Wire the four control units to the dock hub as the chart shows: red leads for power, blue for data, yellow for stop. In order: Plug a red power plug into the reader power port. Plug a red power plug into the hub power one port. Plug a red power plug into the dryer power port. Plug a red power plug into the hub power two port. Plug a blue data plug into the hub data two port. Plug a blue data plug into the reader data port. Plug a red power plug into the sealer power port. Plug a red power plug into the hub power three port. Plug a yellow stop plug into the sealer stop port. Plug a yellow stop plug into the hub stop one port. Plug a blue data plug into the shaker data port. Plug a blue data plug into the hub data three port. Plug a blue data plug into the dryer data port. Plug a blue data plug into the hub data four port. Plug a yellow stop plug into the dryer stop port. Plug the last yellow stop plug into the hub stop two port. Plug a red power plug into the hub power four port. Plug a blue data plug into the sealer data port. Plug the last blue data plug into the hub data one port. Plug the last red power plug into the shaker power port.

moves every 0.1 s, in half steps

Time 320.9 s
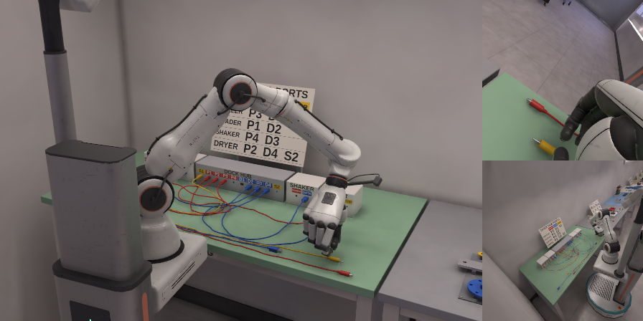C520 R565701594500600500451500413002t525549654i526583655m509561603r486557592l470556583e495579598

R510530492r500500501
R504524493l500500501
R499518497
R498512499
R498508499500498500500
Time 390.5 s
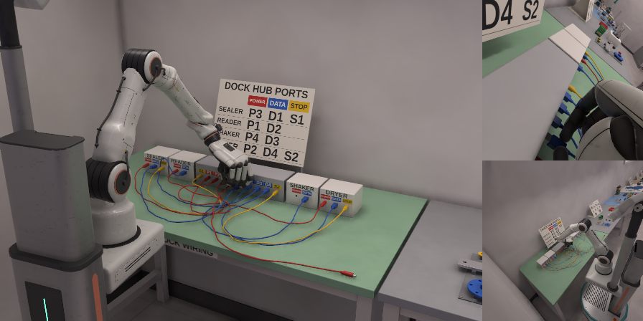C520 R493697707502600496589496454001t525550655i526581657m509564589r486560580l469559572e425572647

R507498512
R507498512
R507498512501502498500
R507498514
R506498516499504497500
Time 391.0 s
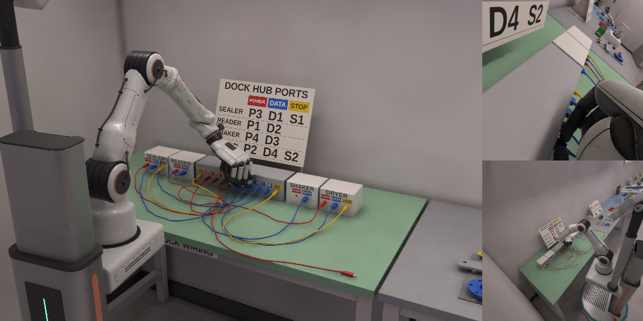C520 R495697711503600496588496453001t524550655i526582657m509564589r486560580l469559572e426574649

R508498517501504496500
R508498520501504496500
R507498522501504498500
R507498522501502498500t505524487i505476485
hold
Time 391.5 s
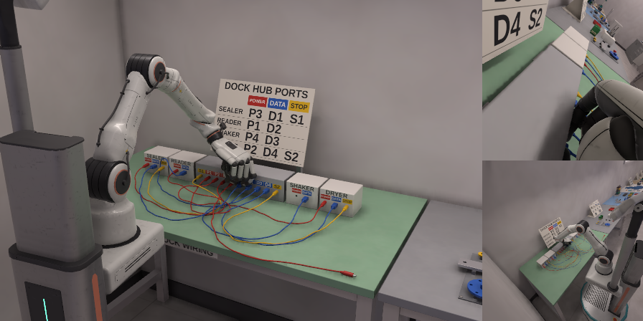C520 R496697713505600496586494449000t522551655i525582658m509564589r486560580l469559572e426576652

R504498512
hold
hold
R503498507
R502498501
R499498497
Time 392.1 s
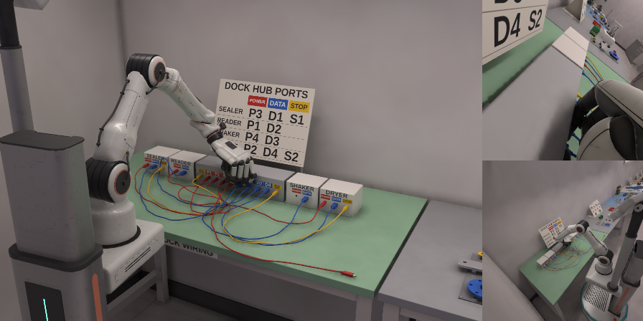C520 R496697714505600496586493449000t522551655i526582658m509564589r486560580l469559572e426576652

R499498494
hold
hold
R498498496
R498498496498500499500
Rt503512494i502487493
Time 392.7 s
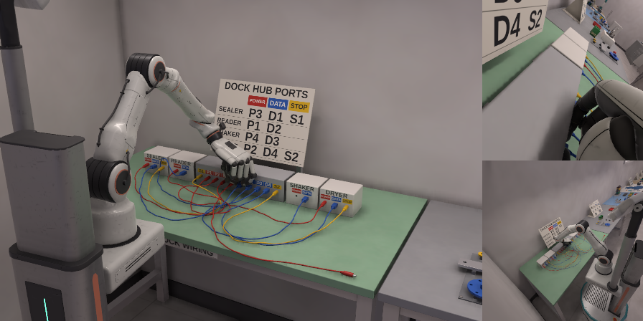C520 R496697713506600496586493450000t522551655i526582658m509564589r486560580l469559572e426576652

Rt499500500i500499500
Rt500499500i500501500
Rt500498500i500502500
R499500497t500497500i500503500
Rt500497500i500503500
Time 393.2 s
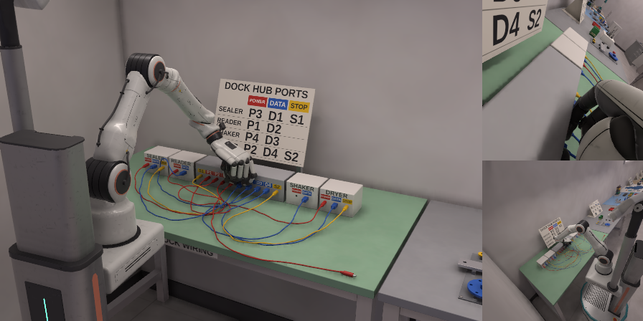C520 R496697713506600495586493450004t522549655i527584658m509564589r486560580l469559572e426576652

Rt500494500i499505499m500498506r500500504l501498504
Rt501494500i498505499m500497510r500498505l500498505
Rt502494500m500497511r500496506l501498508
Rt502496501m500500509r500498507l501498506
R498500496t502497501m500502505r500499506l500500504
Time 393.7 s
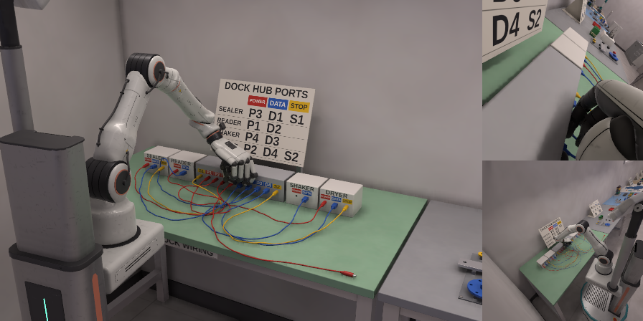C520 R496697713506600495586493450009t524544654i525589656m509561602r486557589l470556581e426576651

R496500495i499500500m500501503r500501505l500500502
R493500488m500500502r500500503l500500503
R489498481t501498502m500500502r500500503l501500502
R483492472t500499502i500499500l501500502
R480480465l501499501
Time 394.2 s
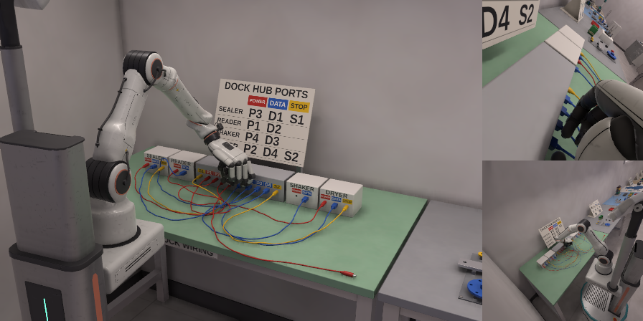C520 R493696708506600496586493450012t526542656i525589657m509562605r486557594l470556584e425573649

R479468457500502500500t499502500
R482458447499504502500t499503499i500499500
R495460436499510502500
R514470425499516502500
R535482415499524502500
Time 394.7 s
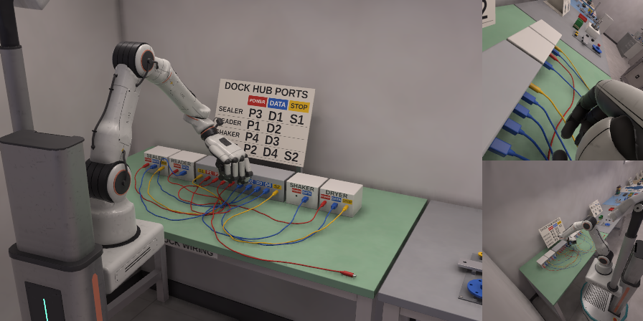C520 R492688694505600496582493444009t525545655i525588657m509562605r486557594l470555585e421565637

R550490411502528501500
R560496408500532500500
R562498404499532502500
R561500406499532502500
R561498406500532500500
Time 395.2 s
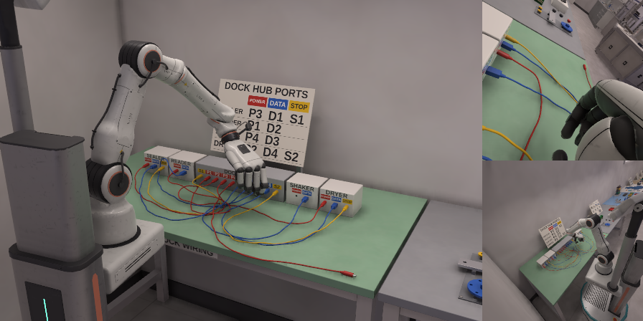C520 R509687667501600496561496421008t525545655i525588657m509562605r486557594l470555585e427564630

R560498408498532499500
R560498408498532499500
R560500408498532499500
R561498406499532497500
R561498406499532497500
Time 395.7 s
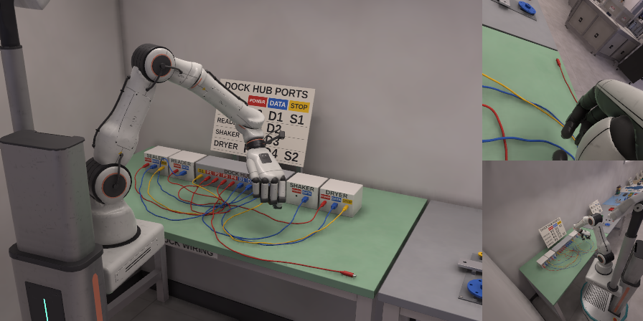C520 R525687642500600497535497406008t525545655i525588657m509562605r486557594l470555585e437565625

R561498406498532499500
R560498408498532499500
R559500409499532497500
R560500408499532497500
R560498408500532500500
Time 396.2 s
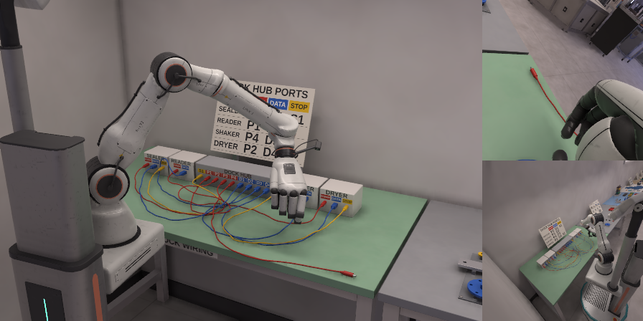C520 R540687619500600498509498400008t525545655i525588657m509562605r486557594l470555585e450571619

R561498406500532500500
R558500406499532497500
R557500408499532497500
R556500413499530497500
R554510416499530497500
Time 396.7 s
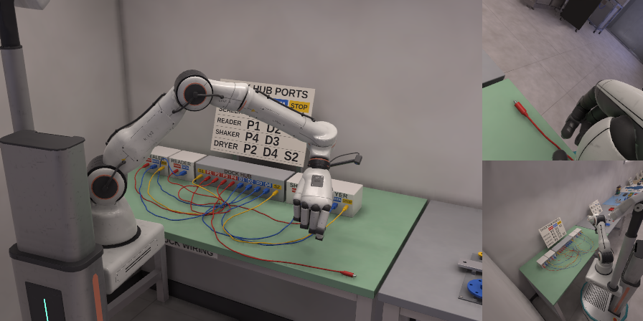C520 R556687595499600500478499402008t525545655i525588657m509562605r486557594l470555585e465582611

R549522420499530497500
R541532431499530497500
R535538444499528497500
R525536459499520497500
R516526472499514497500
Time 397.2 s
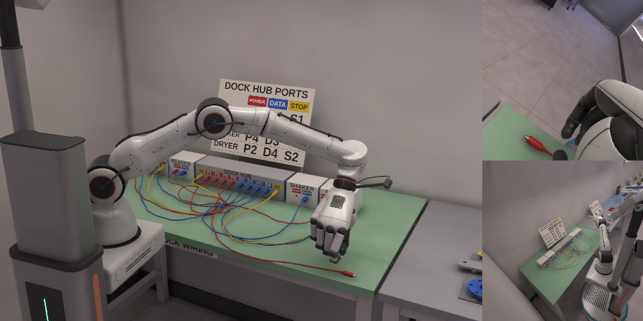C520 R568696577500600500453500412008t525545655i525588657m509562605r486557594l470555585e480600604

R507512486499508497500
hold
R498500499
hold
R498498499500500500500
hold
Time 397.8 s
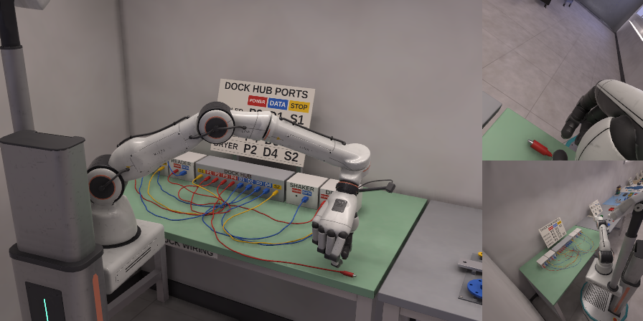C520 R569697575500600500451500413008t525545655i525588657m509562605r486557594l470555585e481603603

hold
R501504498t500499500
R507510497t500505498i501494498m500500499r500500498l500501498
R512520493t500501500i501497500m500500501r499500500l500501500
R516526491t500504498i501495498m500500499r500500499l500500499
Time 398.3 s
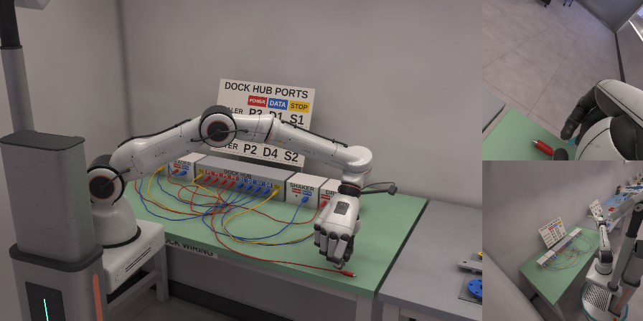C520 R570700575500600500451500413004t525548654i526585656m509562605r486557593l470556584e483606602

R513530492t501510496i502491496m500500496r500501496l500500497
R510528492t500500501i500501501m500500501r500500501l500500501
R505524496i499505502r500500502
R501520498
R500510500
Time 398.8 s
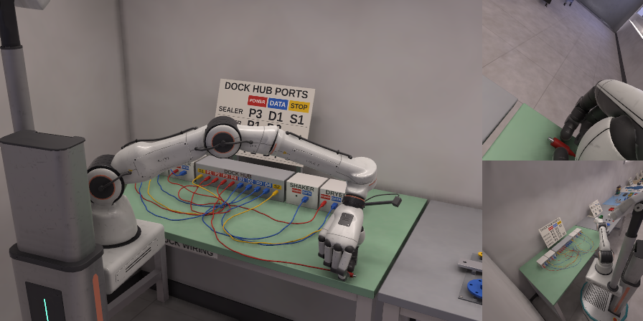C520 R573707573500600500450500413004t525548655i526586656m509561606r486557594l469556585e486613602

R497506501t500499500
R497502501
hold
Ri499500501
hold
Rt500503500i500499501
Rt500505500i500496501
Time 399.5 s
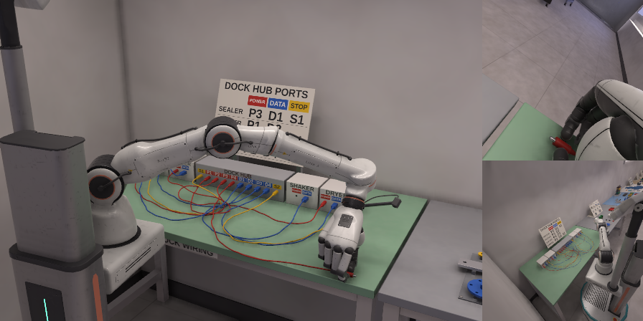C520 R573708573500600500451500413003t525549655i525585656m509561606r486557594l469556585e486613602

hold
Rt500504500i500496501
Rt500499500i500500501
Rt501507496i502492496m500500497r500500498l501500498
Rt502516491i503484491m500499495r500500496l501500496
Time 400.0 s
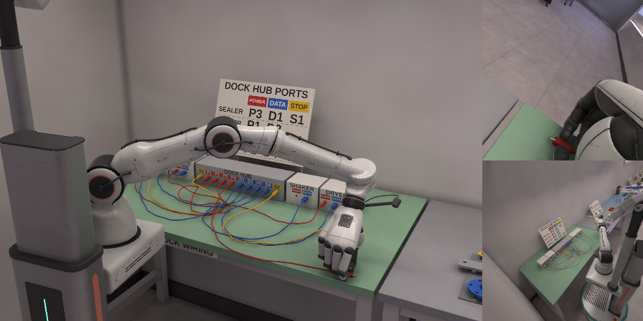C520 R573708573500600500451500413000t525553654i526580655m509561604r486557593l470556584e486613602

Rt503523487i504479487r500500496
Rt503521488m500500495r500500496l501501496
Rt503522489i504479488m500500495r500500496l501501496
Rm500500495r500500496
Rm500500496r500501496l500501497
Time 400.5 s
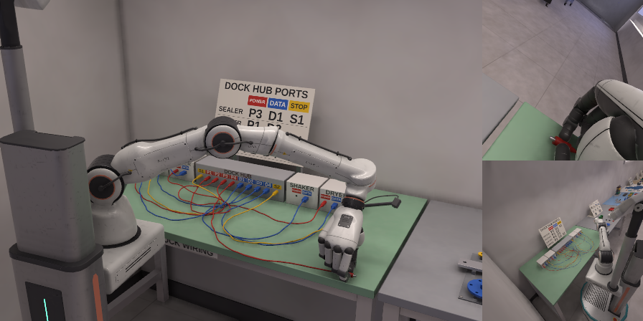C520 R573708573500600500451500413000t525555653i527580656m509561596r486557586l470557578e486613602

Rt503521489m500500496r500501496l500501497
Rm500500496r499501496l500501497
R498496499m500501497r499501497l500501497
R497490501500498500500
R495476504500494500500m500502498r500502498l500501498
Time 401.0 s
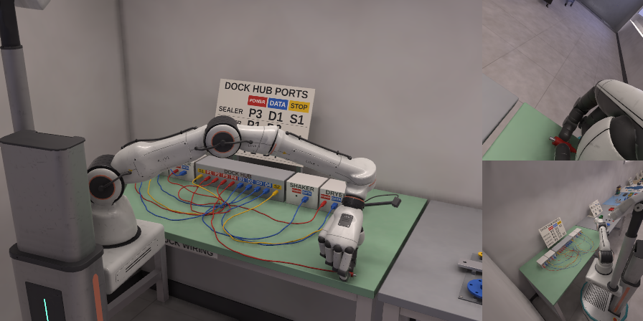C520 R573707573500600500452500413000t524555653i527580656m509562591r486558581l469559573e486613602

R493460510499490497500
R492440516498480496500
R487428523498472496500t504521489m500501499r499502499
R482426534499468494500
R477434545497466493500
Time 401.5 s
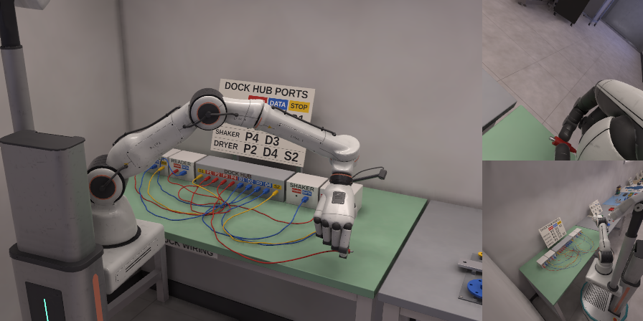C520 R570691580505600499473501404000t525555653i527580656m509564589r485561579l469560572e476594605

R471452560497464493500
R467468574499464494500
R460484584499464494500
R457494592499464494500
R456498594500464493500
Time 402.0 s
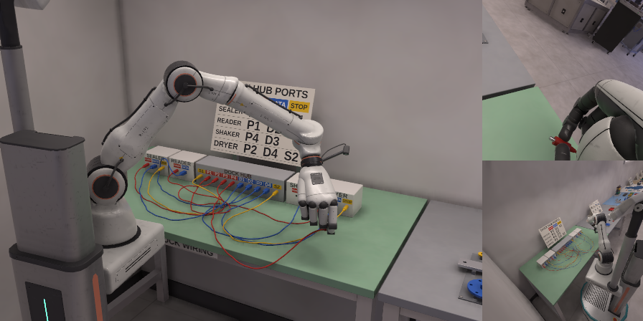C520 R561685602511599500508499400000t525555653i527580656m509564589r485561579l469560572e459576612

R457498592502464494500
R457498592503464495500
R456498594503464495500
R456498594503462495500
R459496590504462493500
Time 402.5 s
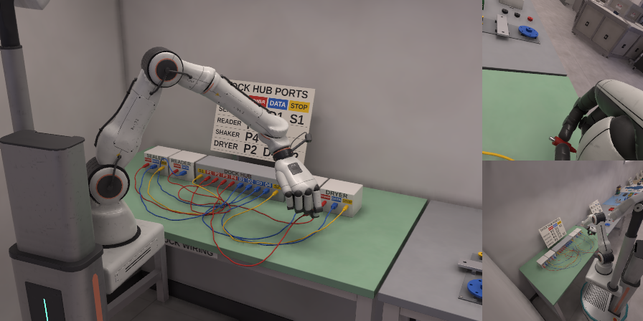C520 R551685625515599505539499408000t525555653i527580656m509564589r485561579l469560572e444567617

R459496590506464494500i503478486
R459498590505464496500
R461504587505464496500
R464510582506462494500
R468518573508462496500
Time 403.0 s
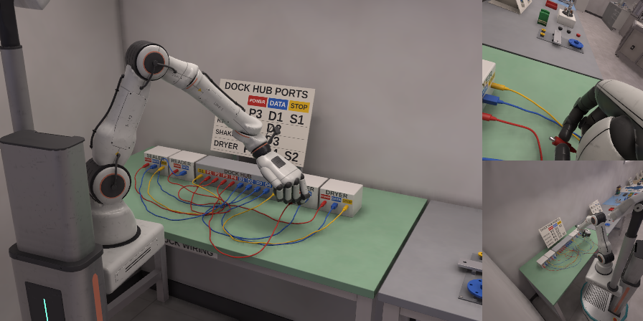C520 R540687652517597515570499429000t525555653i527580656m509564589r485561579l469560572e434563619

R472528563507464497500
R477534552507466497500
R481534543507470497500
R487526527507478497500
R494516516506486499500
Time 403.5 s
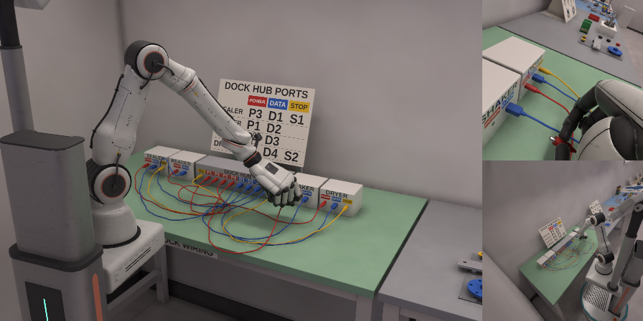C520 R534695664514596523587499450000t525555653i527580656m509564589r485561579l469560572e433563620

R498506506503494499500
R500500500
hold
hold
R504500505496502499500t505521489
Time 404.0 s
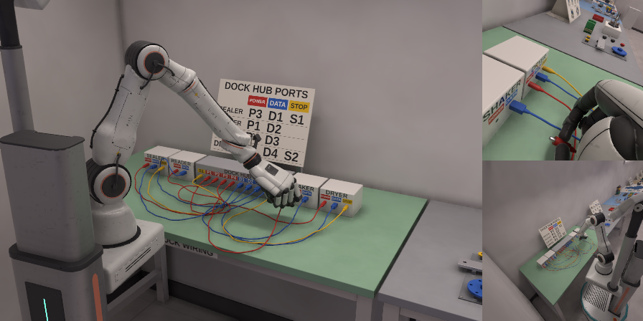C520 R534696665514596524587499451000t525555653i527580656m509564589r485561579l469560572e433563620

R507502514489504498500
R513506528480506494500
R518508538472508491500
R520510545468510490500
R521512548467512492500
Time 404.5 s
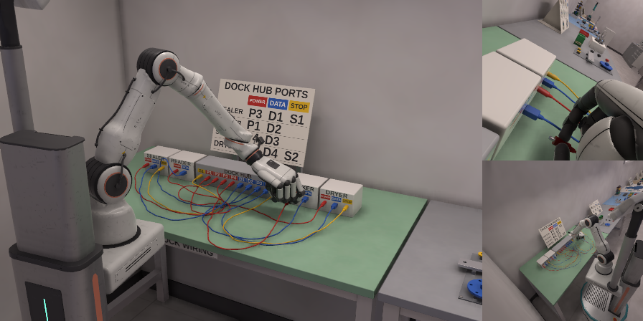C520 R539697671520598504584485447000t525555653i527580656m509564589r485561579l469560572e439569632

R519510544473512494500
R516508537482508495500
R514504529491504496500
R510502521
R509498516
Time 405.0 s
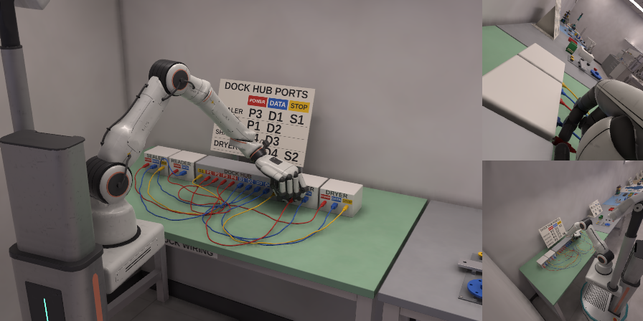C520 R543700680523597488579474445000t525555653i527580656m509564589r485561579l469560572e445580644

R507498514
R507498512
R507498512
R505498513500502500500
R505498513500504500500
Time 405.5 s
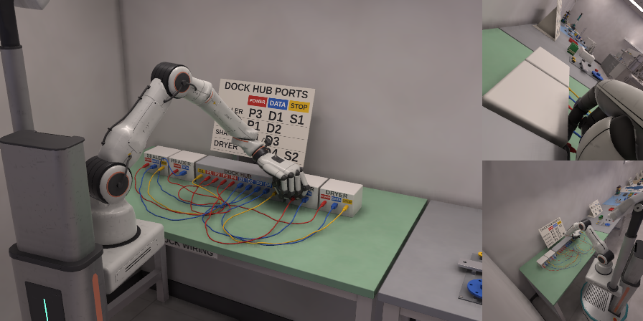C520 R545700684523597487579474444000t525555653i527580656m509564589r485561579l469560572e446582646

R507498514500506500500
R506498516500506500500
R506498516501504498500
R507498514501502498500t507520490i504478485
Rt505521488i504478486
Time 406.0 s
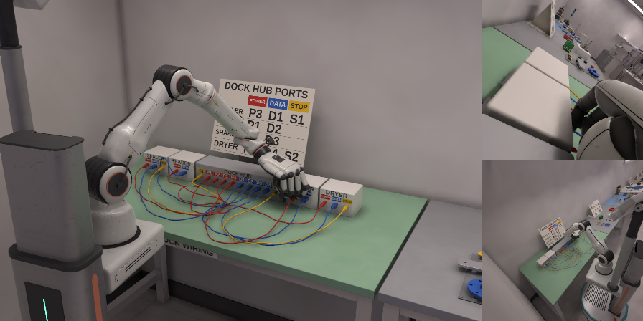C520 R546700685523597487576474440000t523555653i526580656m509564589r485561579l469560572e447585648

hold
hold
hold
R505496513
R506496516
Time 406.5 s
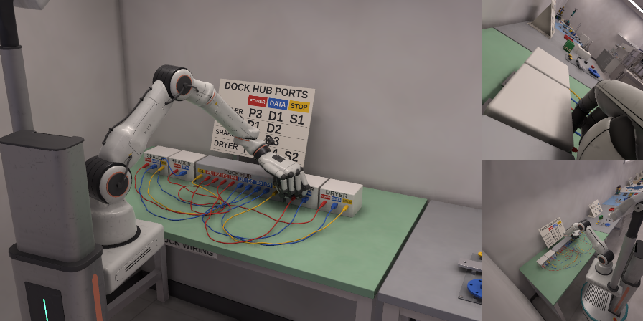C520 R546699686523597487576474440000t522555653i526580656m509564589r485561579l469560572e447585648

R506498516
hold
R504498512
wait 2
R502498508
R501498503
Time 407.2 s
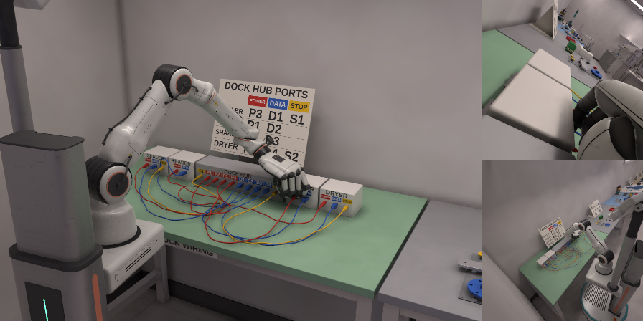C520 R546700686523597489577475441000t522555653i526580656m509564589r485561579l469560572e447584648

R500498500
R498498496
R498498496496504502500
hold
hold
Rt503516492i503483491
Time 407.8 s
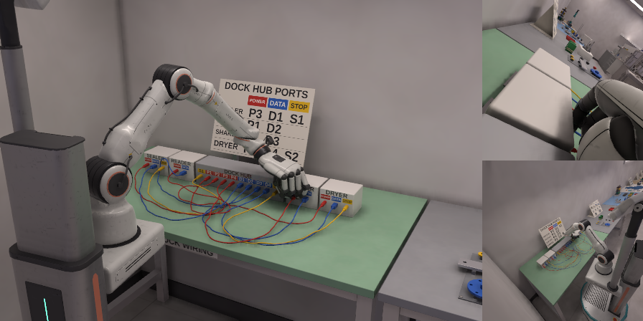C520 R546700686523597488577475441000t523555653i526580656m509564589r485561579l469560572e447584648

Rt501506497i501494497
Rt500499500i500501500
R499500497497504501500t500499500
Rt500499500i500502500
Rt501498500i500502500
